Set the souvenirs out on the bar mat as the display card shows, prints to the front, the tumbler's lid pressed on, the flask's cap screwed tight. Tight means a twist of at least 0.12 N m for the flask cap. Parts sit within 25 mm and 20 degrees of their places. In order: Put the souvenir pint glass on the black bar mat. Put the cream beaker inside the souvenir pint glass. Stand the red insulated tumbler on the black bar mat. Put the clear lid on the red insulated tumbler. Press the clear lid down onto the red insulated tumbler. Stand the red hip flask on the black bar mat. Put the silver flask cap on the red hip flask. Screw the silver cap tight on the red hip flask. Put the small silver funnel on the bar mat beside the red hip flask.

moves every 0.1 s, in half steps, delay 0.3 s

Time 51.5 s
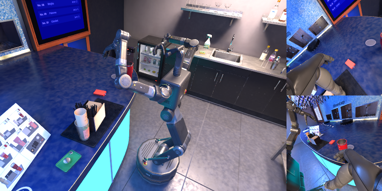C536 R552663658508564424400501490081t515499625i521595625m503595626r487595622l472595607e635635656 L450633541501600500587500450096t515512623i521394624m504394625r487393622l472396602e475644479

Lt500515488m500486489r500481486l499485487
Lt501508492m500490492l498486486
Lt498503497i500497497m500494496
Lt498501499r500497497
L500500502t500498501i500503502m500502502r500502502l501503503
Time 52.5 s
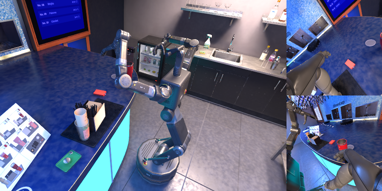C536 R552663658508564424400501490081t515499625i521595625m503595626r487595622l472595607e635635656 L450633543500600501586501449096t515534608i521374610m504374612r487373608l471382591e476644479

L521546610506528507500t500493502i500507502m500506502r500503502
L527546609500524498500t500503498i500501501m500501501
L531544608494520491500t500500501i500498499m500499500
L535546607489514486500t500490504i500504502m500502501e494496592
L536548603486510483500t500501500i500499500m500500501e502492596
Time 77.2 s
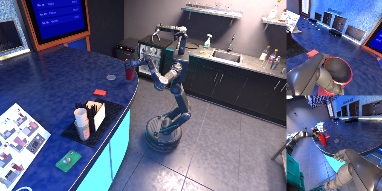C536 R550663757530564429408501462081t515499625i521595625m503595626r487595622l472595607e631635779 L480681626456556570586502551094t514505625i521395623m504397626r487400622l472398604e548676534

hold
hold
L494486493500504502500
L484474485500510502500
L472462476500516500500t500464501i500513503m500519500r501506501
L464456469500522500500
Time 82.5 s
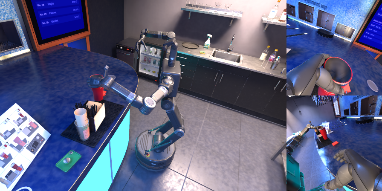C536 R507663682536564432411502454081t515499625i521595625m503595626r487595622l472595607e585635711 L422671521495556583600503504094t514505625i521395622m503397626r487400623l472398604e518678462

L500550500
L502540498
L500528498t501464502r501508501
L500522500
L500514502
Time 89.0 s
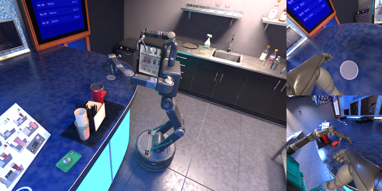C536 R507663682536564432411501454081t515499625i521595625m503595626r487595622l472595607e585635711 L426709634505600507563503422096t515520618i521386619m504386621r488385617l472390598e480671546

L504520519497506503500
L505510511
L503502503
hold
hold
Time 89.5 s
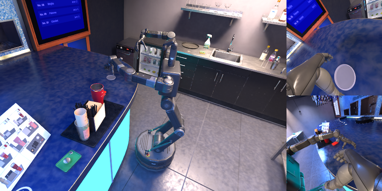C536 R507663682536564432411501454081t515499625i521595625m503595626r487595622l472595607e585635710 L426718645501600501555500417096t515520618i521386619m504386621r488385617l472390598e483676560

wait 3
L503496495
hold
hold
L503498495
hold
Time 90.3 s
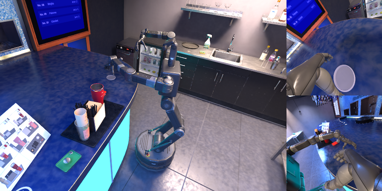C536 R507663682536564432411501454081t515499625i521595625m503595626r487595622l472595607e585635710 L426719645501600500555500416096t515520618i521386619m504386621r488385617l472390598e483676561

hold
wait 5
L505524497500500502500t500501500m500499499r500499500l499497498
L509548494
L509560494
L505548495l500499499e498520498
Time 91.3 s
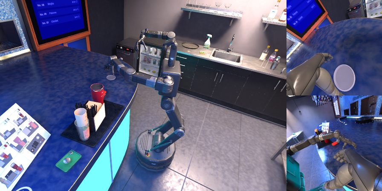C536 R507663682536564432411501454081t515499625i521595625m503595626r487595622l472595607e585635710 L426719645501600500555500417096t515520618i521386619m504386621r488385617l472390598e483676560

L503536497
L502526498
L503520497
L502514498
L502508498
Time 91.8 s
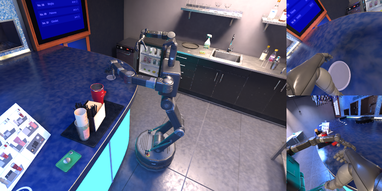C536 R506663682536564432411502454081t515499625i521595625m503595626r487595622l472595607e585635710 L427730645500600500555500416096t515521618i521386619m504385620r488384617l472389597e482681558

hold
hold
hold
Lt500494504i500504503m500505503r500506503l500509506
hold
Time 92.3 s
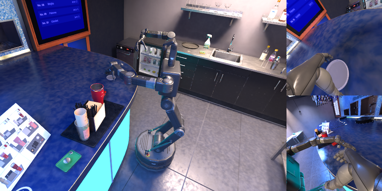C536 R507663682536564432411501454081t515499625i521595625m503595626r487595622l472595607e585635710 L427734645500600500555500417096t515521618i521386619m504385620r488384617l472389598e482683558

Lt500493504i500506503m500505503r500506503
Lt500492503i500507504m500505503r500505503l500504502
Lt500493502i501506503m500505502r500504502l500504502
Lt500494502m500505502r500505501
Li500503502m500505501r500505500l500498499
Lt500503499i500499500m500505500r500505500
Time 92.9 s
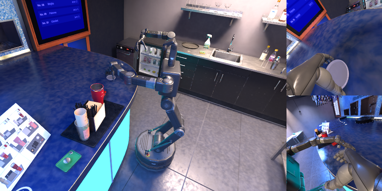C536 R507663682536564432411501454081t515499625i521595625m503595626r487595622l472595607e585635710 L427734645500600500555500417096t515512623i521393623m504391624r488392621l472400604e482683558

Lm500505500r500505500
Lt500497501m500499500r500502500l500501500
Lt500483504i500505502m500500501
Lt500473505i499511503m500505501
Lt500468504i499515504m500511501
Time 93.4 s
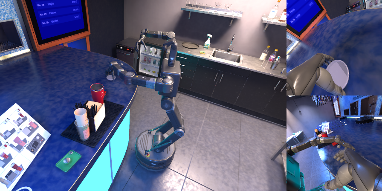C536 R507663682536564432411501454081t515499625i521595625m503595626r487595622l472595607e585635710 L427734645500600500555500417096t515512623i521394624m504398625r488399622l472399604e482683558

Lt500471503i499516504m500512501r500501500
Lr500505501
Lm501513501r500506501
Lr500505501
Lr501503500
hold
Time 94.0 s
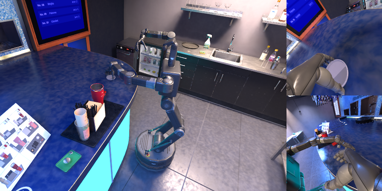C536 R507663682536564432411501454081t515499625i521595625m503595626r487595622l472595607e585635710 L427733645500600500555500417095t515505625i521395624m503396626r487400622l472400604e482683558

L503498497
L503482497t499472502r500502500
L503462495
L503438487500500502500
L502426473
L498420445500498500500
L494420419e486454429
L491426399500496500500
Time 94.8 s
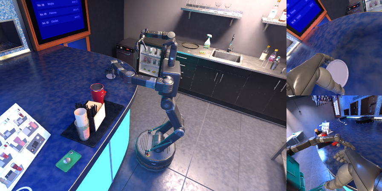C536 R506663682536564432411501454081t515499625i521595625m503595626r487595622l472595607e585635710 L428728644500600500555500416095t515505625i521395624m504396626r487400621l472400604e482680557

L492434395500496500500
L494440393500496500500
L494442395500496498500
L492438395500494498500
L492438395500494498500e511474424
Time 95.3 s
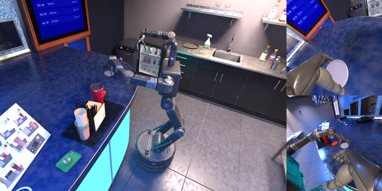C536 R506663682536564432411501454081t515499625i521595625m503595626r487595622l472595607e585635710 L426710626499600500557501418095t515505625i521395625m504396626r487400621l472400604e479671539

L492434393500494500500e515468425
L494432393500492500500
L496432394500490500500
L496430394500488500500t500474502r501502501
L495430397500488500500
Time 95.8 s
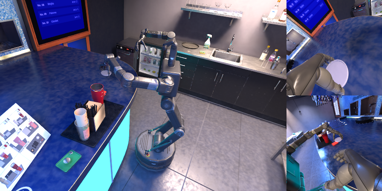C536 R507663682536564432411501454081t515499625i521595625m503595626r487595622l472595607e585635711 L424696602499600500560501420095t515505625i521395625m504396626r487400621l472400604e481665519

L493434397500488498500e524472453
L492436395500488498500r501505501
L495442388500488500500
L500452383500490500500
L500464377500490500500
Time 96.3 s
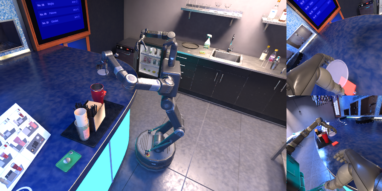C536 R507663682536564432411501454081t515499625i521595625m503595626r487595622l472595607e585635711 L422681577499600500568501426095t515505625i521395625m504396626r488400622l472400604e486660504

L498484375e532502443
L496500378500496500500
L496516384
L498524392500498500500
L498522410
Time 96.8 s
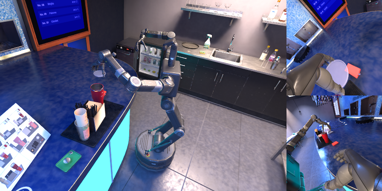C536 R507663682536564432411501454081t515499625i521595625m503595626r487595622l472595607e585635711 L421671550499600501573501432095t515506625i521396625m504397626r488401622l472400604e493658491

L500518428
L500512449
L499508461
L499504478
hold
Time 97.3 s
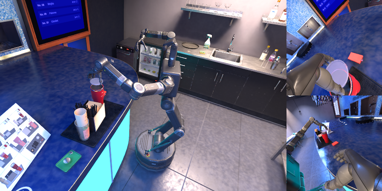C536 R507663682536564432411502454081t515499625i521595625m503595626r487595622l472595607e585635711 L420676527499600501574501433095t515506625i522396625m504397626r488401622l472400604e499663481

hold
hold
hold
hold
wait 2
L502498502
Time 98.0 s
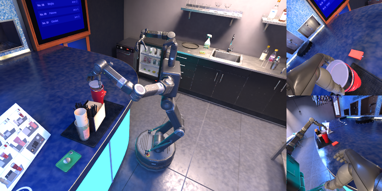C536 R507663682536564432411501454081t515499625i521595625m503595626r487595622l472595607e585635711 L419677522499600500574501433095t515506625i522396625m504397626r488401622l472400604e500664479

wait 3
L505506497502500498500
L507510496503500497500i498515503
L509512496505500497500e508502490
L507508496503500497500
L506504499503500497500
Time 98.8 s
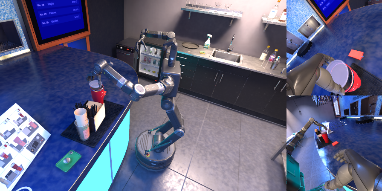C536 R507663682536564432411501454081t515499625i521595625m503595626r487595622l472595607e585635711 L420677522500600501574501433095t515506625i522396625m504397626r488401622l472400604e500664479

L504500499
hold
hold
L504500499498500500500
L506502499497500503500
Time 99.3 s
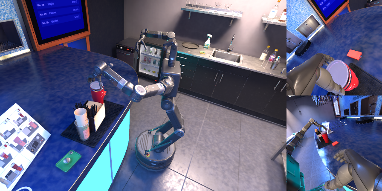C536 R507663682536564432411501454081t515499625i521595625m503595626r487595622l472595607e585635711 L421680521502600504574501433095t515506625i521396625m504397626r488401622l472400604e501665478

L506506499
L504508499
L502510500
L502508500
L502508500
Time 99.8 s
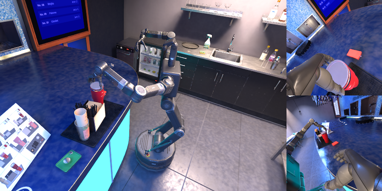C536 R507663682536564432411501454081t515499625i521595625m503595626r487595622l472595607e585635711 L421680521501600502574501433095t515506625i521396625m504397626r488401622l472400604e502665477

L502508500
hold
Lt501474503r500504500
hold
hold
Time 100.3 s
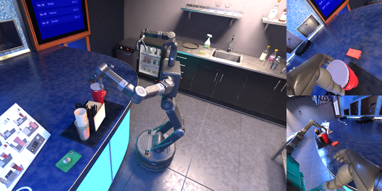C536 R507663682536564432411502454081t515499625i521595625m503595626r487595622l472595607e585635711 L421683521501600502574501433095t515506625i521397625m504397626r488401622l472400604e502666476

Lt500487503i499507502m501505501r500501500
Lt500499500i500499500m500499500r500499500
Lt500501500l500499499
Li500499500m500498500r501498500l500498499
Lt500501500i500499499m500498499r501497500l500497498
Lt500501500i500498499m500497499r500497500l500496498
Lt501508496i500490495m500493496r500490498l500490494
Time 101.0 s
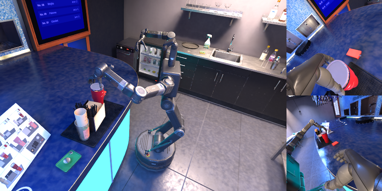C536 R507663682536564432411501454081t515499625i521595625m503595626r487595622l472595607e585635711 L421683521501600502574501433096t515509624i521395624m503396626r487401622l472400604e502666476

Lt501510495i500488494m500494497r500490497
Lt500507496i500490494m501497498
Lt500502499i500496498l500499499
Li501499499l500501501
Ll500502502
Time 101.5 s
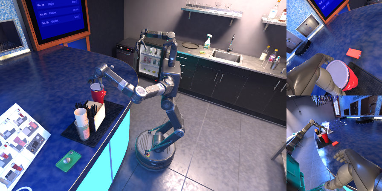C536 R507663682536564432411501454081t515499625i521595625m503595626r487595622l472595607e585635711 L421683522501600502574501433096t516515621i521390622m503389623r487391620l472390598e502666476

L502490500
L502478498i500497498
L500468500
L496466501496500501500
L497472503
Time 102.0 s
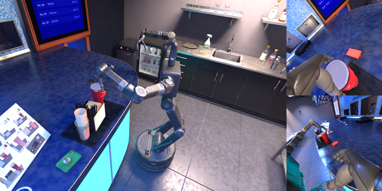C536 R507663682536564432411501454081t515499625i521595625m503595626r487595622l472595607e585635711 L421683521501600502574501433096t515517620i521391623m504389622r488388619l472391599e502666476

L498484500496500501500
L500492500
hold
hold
hold
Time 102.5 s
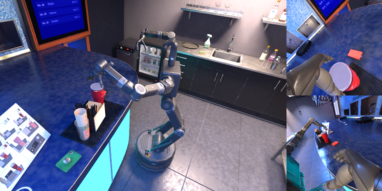C536 R507663682536564432411501454081t515499625i521595625m503595626r487595622l472595607e585635711 L421677522501600500574500433096t515517620i521391623m504389622r488388619l472391599e500663479

L502500498t500498501i500505502m500502501r500503502l500505504
L499500496t500492503i500511502m500507503r500508503l500509506
Lt500489504i500513502m500511503r500512502l500512507
Lt500490503i500510500m500510502r500512501l500509505
L502500500i500511500m500510501r500511500l500509504
L504502499t499496501i500512500m500512500r500513500l501510503
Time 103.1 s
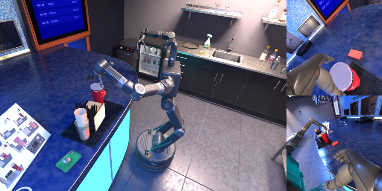C536 R507663682536564432411501454081t515499625i521595625m503595626r487595622l472595607e585635711 L420677521500600500574500433096t515515621i521397625m504391623r488391621l472396602e500663479

L504506499t499497500i500512500m500512500r500512500l501509502
L502508498t500492500i500505500m500512500r500512500l500508501
L502512498t500489500i500504500m500511500r500505500l500506500
L502514498t500489500m500505500r500505500
L502518500t500489500m500504500
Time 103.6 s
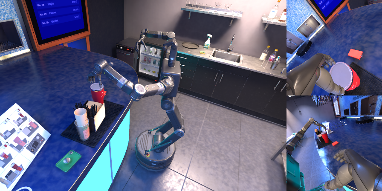C536 R507663682536564432411501454081t515499625i521595625m503595626r487595622l472595607e585635711 L420677521500600500574500433076t515504625i521416625m504410625r488412621l473412609e500663479

L502520500t500496500i500503500
L502524500t501483499i500510499m500507499
L500532500t502467494i500518497m500511498
L500538498t504458489i500522495m500512497
L496544499t505464491i500512497m500506498
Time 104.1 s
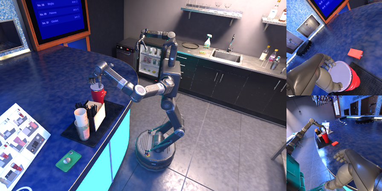C536 R507663682536564432411501454081t515499625i521595625m503595626r487595622l472595607e585635711 L420680521499600500574501433057t515491625i521420625m504419625r488420621l473418609e501665478

L488548501t503504501i500484503m500492502
L480554503t502520505
L484550500t500533507i501476505m500487504
L491552496t501528505i501482502m500492502
Lt501528503i501481501m500492502
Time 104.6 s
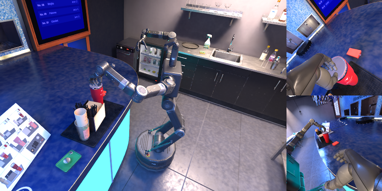C536 R509662682536564432411501454081t515499625i521595625m503595626r487595622l472595607e584635711 L423681521499600500574501433009t516460618i521441621m504432622r488420621l473418609e501666478

Lt501529502i501480501m500492502
Lt502531501i500484500
Lt502532501i500488500m499493501
Lt503533500i500494500
Lt503530500i500504501m499491503
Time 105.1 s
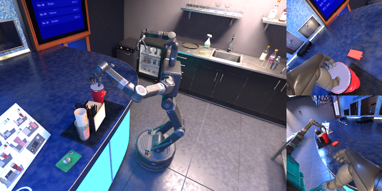C536 R508663683536564432411501454081t515499625i521595625m503595626r487595622l472595607e584635711 L421680523498600501574502433037t515475623i521423625m504422625r488420621l473418609e501666478

Lt503528499i500510500
Li500510500m500486504
Lm500483505
Lt501516498i500504500m500481505
Lt501510499i499505500m499480506
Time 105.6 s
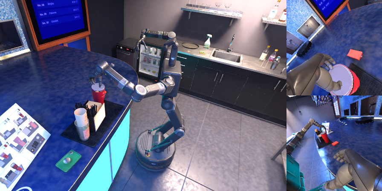C536 R508663683536564432411501454081t515499625i521595625m503595626r487595622l472595607e585635710 L421680523499600500574501433053t516489625i521414626m504428622r488420621l473418609e501666478

Lt500506499m499479506
L497552486t501518496i499492500m499466503r500488500l500490499
L497544486t501518496i500490500m500463502
L497534486i500490499m500460500
L495522487t501513497i500496500m500467498e505500495
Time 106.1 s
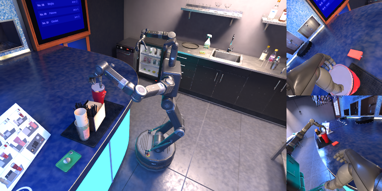C536 R508663683536564432411501454081t515499625i521595625m503595626r487595622l472595607e585635710 L421680523498600500574502433061t516497625i521417625m504427622r488420621l473418609e501666478

L496506491t499497501i500512502m500507502l500498499
L499494496t499475504i499525502m500527502
L500490500t500457502i499532500m500533500
L500492498t501463501i499524499m500521499l500499500
L499492496t501468497i500511499m500508499
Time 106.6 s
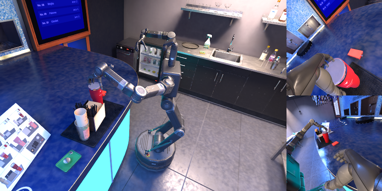C536 R507663682536564432411501454081t515499625i521595625m503595626r487595622l472595607e585635710 L420681521499600501574502433096t516512622i521403625m504394625r488408621l473408608e502666477

L498490498t498518499i501480501m500490501l500501501
L500484498l500501500
L502482500i500482500m500490501
L504484499
Lt500503500
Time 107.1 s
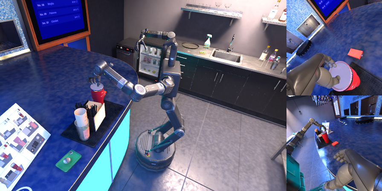C536 R507663682536564432411501454081t515499625i521595625m503595626r487595622l472595607e585635711 L420679521500600500574500433048t516480625i521419626m504414625r488408621l472406608e501664479

L504494499l499496499
hold
L502498500
hold
hold
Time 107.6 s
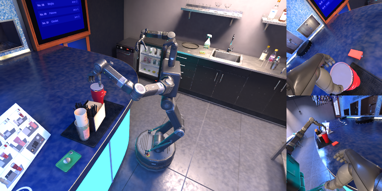C536 R507663682536564432411501454081t515499625i521595625m503595626r487595622l472595607e585635711 L420676521500600500574500433075t515498624i521408625m504408625r488408621l473409609e500663479

L502480500
L502458500
L502434500
L500432498
L500450498
L502476500
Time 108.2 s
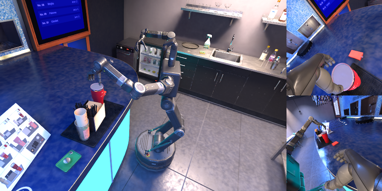C536 R507663682536564432411502454081t515499625i521595625m503595626r487595622l472595607e585635711 L420672521500600500574500433075t515498624i521408625m504408625r488408621l472407608e500661481

hold
L502498498
hold
hold
B501502503
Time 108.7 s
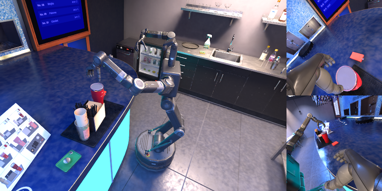C536 R507663682536564432411501454081t515499625i521595625m503595626r487595622l472595607e585635711 L420664522500600500574500433075t515498624i521408625m504408625r488408621l472407608e498656485

B503506513
B506514528
B509522544
B511528556
B513533566
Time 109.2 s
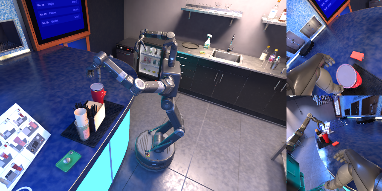C536 R504663680538564433412501452081t515499625i521595625m503595626r487595622l472595607e583635710 L421663518500600499576500435075t515498624i521408625m504408625r488408621l472407608e498656483

B514537572
B515539576
B514539576
B514538575
B512533567
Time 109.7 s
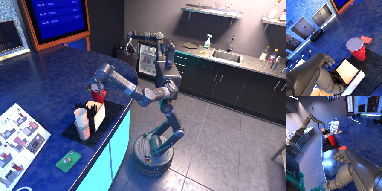C536 R477663646552564443425502434081t515499625i521595625m503595626r487595622l472595607e550635696 L432664469501600500588500453075t515498624i521408625m504408625r488408621l472407608e514656457

B511529558
B509523546
B507516531
B504508516
L500496510498500500500
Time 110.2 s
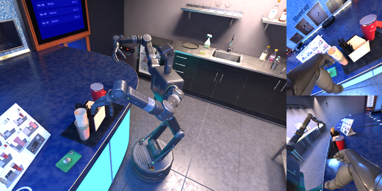C536 R458663606564564457443502418081t515499625i521595625m503595626r487595622l472595607e516635670 L456664423500600500597500475075t515498624i521408625m504408625r488408621l472407608e540656429

hold
hold
hold
hold
hold
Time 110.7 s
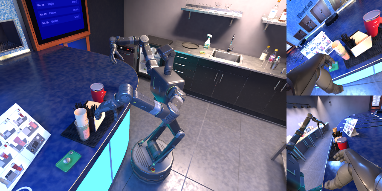C536 R456663599565564460447501416081t515499625i521595625m503595626r487595622l472595607e509635663 L461663417500600500598500479075t515498624i521408625m504408625r488408621l472407608e547656424

Rt500499500i500501501
Rt500496500i501504501m501502500r500491500l500498501
Rt500493499i502507500m502506500r501461487l503475503
Rt500491499i502508499m502510500r502447463l506449487
Rt500492498i502506498m502509499r502459448l507448460
